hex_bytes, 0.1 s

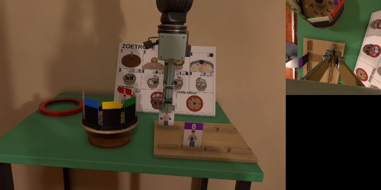R 91 283 789, 0 100 0, 5 0 100, 1. Camera 377, 1 30 95, 100 -3 0

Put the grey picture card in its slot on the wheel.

7FA8017E7800800800FFF
